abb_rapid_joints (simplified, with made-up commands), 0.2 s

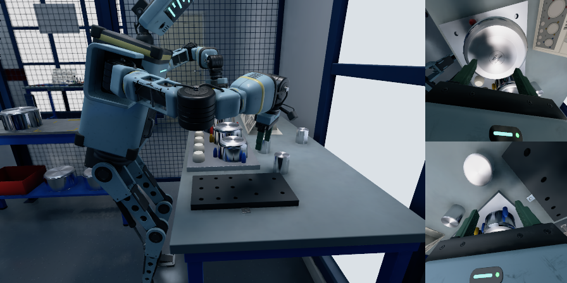R joints 94 44 -71 87 88 -95 75, 528 -259 112, -9 14 -99, -56 -83 -7, 80. L joints 138 54 -116 127 -79 73 -46, 392 216 181, 6 -9 -99, 90 -42 9, 80. Torso joints 462. Base. Camera 314 -1042 406, 3 94 -34, 100 -4 -1
T_ROB_R: MoveAbsJ [93.6,44.2,-71.3,87.0,88.0,-95.2,74.7], v10, fine, tool0;
T_ROB_R: g_MoveTo 79.9;
T_ROB_L: MoveAbsJ [138.2,53.9,-115.8,127.3,-79.3,72.5,-46.3], v10, fine, tool0;
T_ROB_L: g_MoveTo 79.8;
Set_torso [461.6];
Set_base [0.0,0.0,0.0];

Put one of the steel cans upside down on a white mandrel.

T_ROB_R: MoveAbsJ [94.3,42.6,-72.0,84.2,86.1,-95.3,67.1], v80, fine, tool0;
T_ROB_L: MoveAbsJ [140.9,61.9,-117.5,127.8,-80.7,78.1,-59.5], v300, fine, tool0;
Set_base [0.1,0.1,0.0];
